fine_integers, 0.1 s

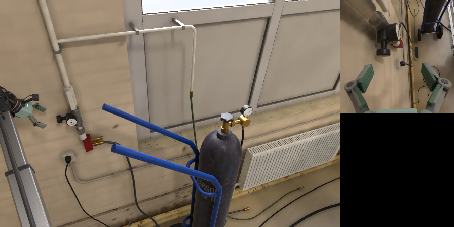R 898 68 1440, 20 -57 -80, -97 0 -24, 95. Base. Camera -173 -208 2151, 76 -27 -60, -33 -94 0
89824,6751,143983,18777,-20194,8542,9466,0,0,0

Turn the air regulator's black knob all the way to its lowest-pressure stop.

87711,7417,144973,18767,-20195,8512,9600,-2,2,0
